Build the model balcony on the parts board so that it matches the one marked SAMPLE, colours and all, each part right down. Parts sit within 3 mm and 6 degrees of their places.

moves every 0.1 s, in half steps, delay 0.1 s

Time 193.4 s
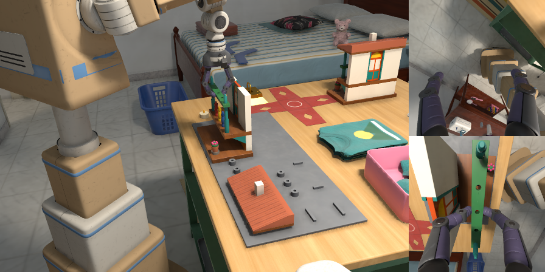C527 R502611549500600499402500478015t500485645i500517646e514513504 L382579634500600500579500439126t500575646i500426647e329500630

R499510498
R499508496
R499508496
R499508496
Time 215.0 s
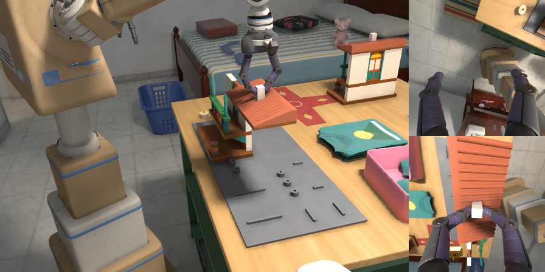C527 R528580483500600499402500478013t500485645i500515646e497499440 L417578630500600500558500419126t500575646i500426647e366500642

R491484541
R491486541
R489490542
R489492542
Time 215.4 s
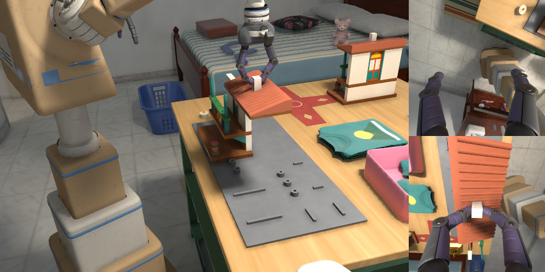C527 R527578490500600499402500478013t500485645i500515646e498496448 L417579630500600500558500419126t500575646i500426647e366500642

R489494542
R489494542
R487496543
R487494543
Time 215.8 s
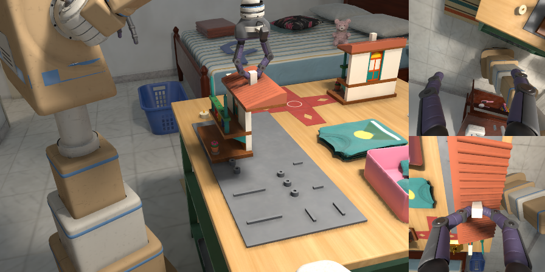C527 R525578499500600499402500478013t500485645i500515646e499495455 L417579630500600500558500419126t500575646i500426647e366500642

R487494541
R487496541
R487496543
R488496544
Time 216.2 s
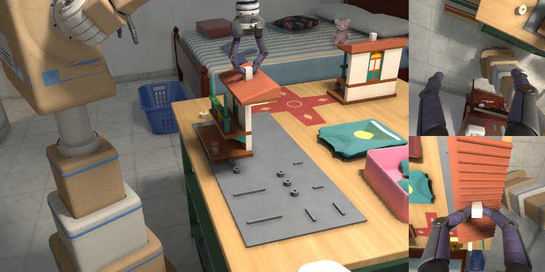C527 R523578508500600499402500478013t500485645i500515646e499495463 L417579630500600500558500419126t500575646i500426647e366500642

R487496543
R487494541
R487496541
R487496541
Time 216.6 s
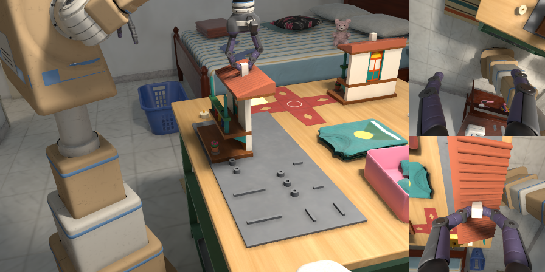C527 R521578517500600499402500478013t500485645i500515646e498495471 L417579630500600500558500419126t500575646i500426647e366500642

R486496543
R486496543
R487496541
R486496539
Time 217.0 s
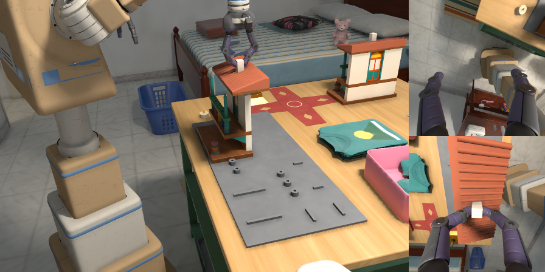C527 R518578527500600499402500478013t500485645i500515646e497496479 L417579630500600500558500419126t500575646i500426647e366500642

R486498539e487500547
R486502539
R486502539
R484502540
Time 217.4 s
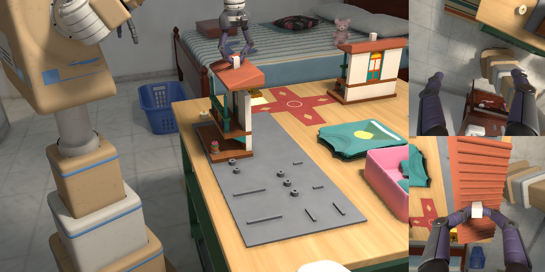C527 R516578535500600499402500478013t500485645i500515646e494496487 L417579631500600500558500419126t500575646i500426647e366500642

R484502540
R485504537
R487504534
R487506530
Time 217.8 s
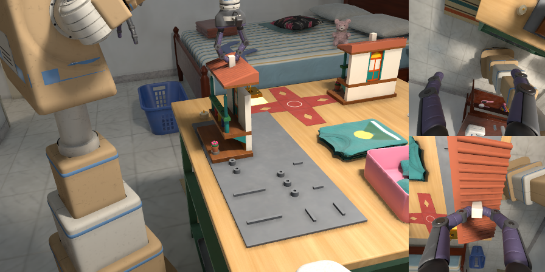C527 R513580544500600499402500478013t500485645i500515646e491498496 L417579631500600500558500419126t500575646i500426647e366500642

R489510523
R491510516
R493506509
R495504504
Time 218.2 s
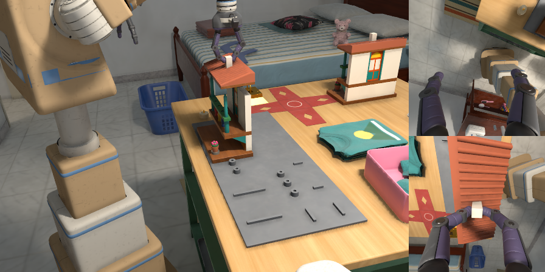C527 R511582550500600499402500478013t500485645i500515646e490500500 L417579631500600500558500419126t500575646i500426647e366500642

R496500501
hold
hold
hold
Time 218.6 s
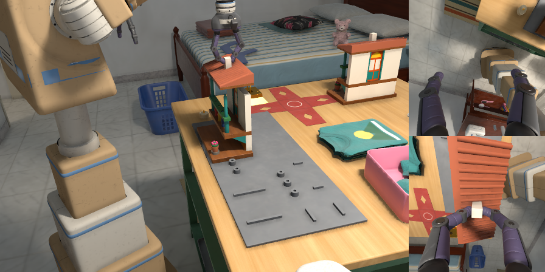C527 R511583551500600500402500478013t500485645i500515646e489501501 L417579631500600500558500419126t500575646i500426647e366500642

hold
R498496494
R497498492
R499498490
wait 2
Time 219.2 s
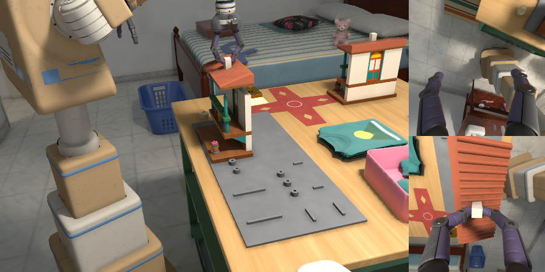C527 R511583550500600500402500478013t500485645i500515646e490501500 L417579631500600500558500419126t500575646i500426647e366500642

hold
R497496497
R497500497
R495502498
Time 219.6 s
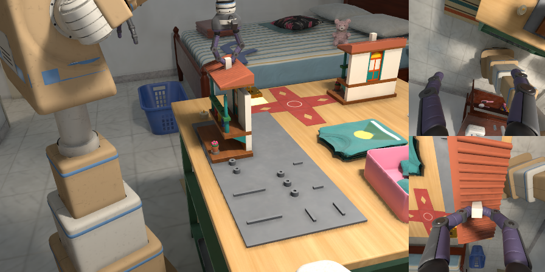C527 R511583550500600500402500478013t500485645i500515646e490501500 L417579631500600500558500419126t500575646i500426647e366500642

R495506498
R497506497
R497508497502502499500
R497508497
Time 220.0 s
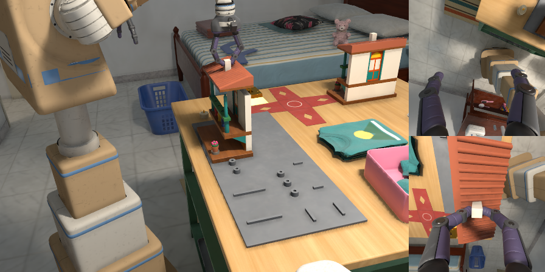C527 R511585550500600500402500478013t500485645i500515646e490502500 L417579631500600500558500419126t500575646i500426647e366500642

R497508497
R499508496
R499506496
R501502496
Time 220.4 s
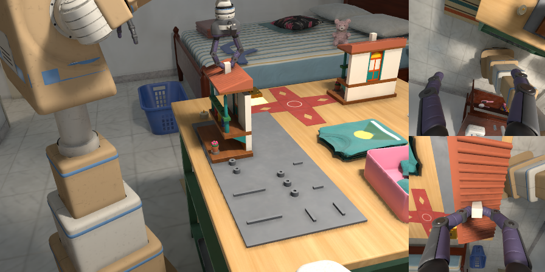C527 R511588550500600500402500479013t500485645i500515646e491503500 L417579631500600500558500419126t500575646i500426647e366500642

R499500496
hold
hold
hold
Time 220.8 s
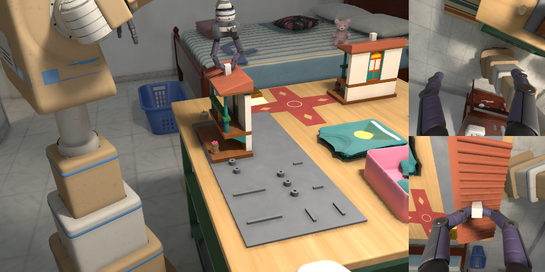C527 R511589550500600500402500479013t500485645i500515646e491504500 L417579631500600500558500419126t500575646i500426647e366500642

hold
R498498494500498500500
hold
R497500497
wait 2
